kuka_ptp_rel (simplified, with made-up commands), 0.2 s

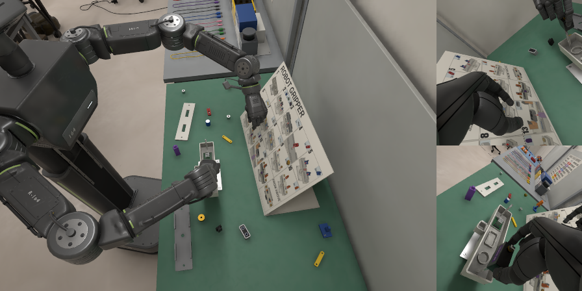R joints 79 34 -91 80 114 -59 -60, 535 -70 160, 0 0 -100, -10 99 0, 23, tips 13 14 105, 13 62 105, 6 38 52, -9 35 47, -18 35 43. L joints 88 30 -100 56 122 -52 -48, 659 151 199, -1 0 -100, -47 88 0, 12, tips 13 -22 105, 13 -56 106, 5 -36 62, -8 -33 56, -18 -33 50. Torso joints 799. Base. Camera 690 -424 912, -16 54 -83, 98 18 -7

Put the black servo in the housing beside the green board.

R: PTP_REL {A1 -1.65, A2 -5.64, A3 -0.65, A4 -3.20, A5 -0.90, A6 0.37, A7 -1.06}
R: GRIP(7.9)
L: GRIP(12.2)
